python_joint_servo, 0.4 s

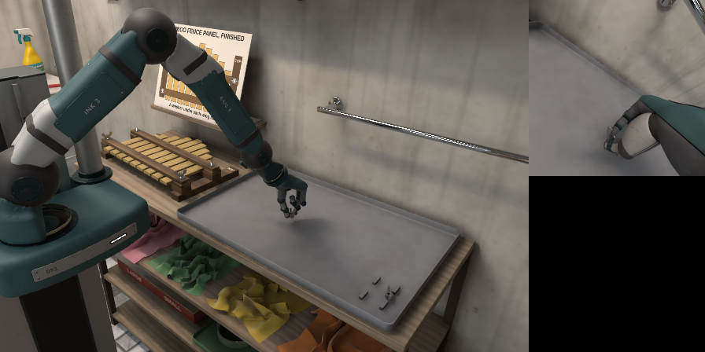R joints -71 42 106 -6 0, 235 564 38, 0 1 -100, 32 95 1, 2, tips 15 35 125, 16 59 125, 6 44 68. Torso joints 618. Base. Camera 831 -210 650, -59 66 -46, 74 67 0
arm.servo_j([-1.244, 0.741, 1.846, -0.097, 0.002])
arm.gripper.move(0.002)
arm.move_thumb(0.015, 0.035, 0.125)
arm.move_index(0.016, 0.059, 0.125)
arm.move_middle(0.006, 0.044, 0.068)
torso.move(0.618)
base.move(0.000, 0.000, 0.000)

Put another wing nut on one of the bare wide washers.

arm.servo_j([-1.145, 0.624, 1.806, 0.054, 0.107])
arm.gripper.move(0.000)
arm.move_thumb(0.016, 0.044, 0.122)
arm.move_index(0.018, 0.051, 0.123)
arm.move_middle(0.006, 0.044, 0.064)
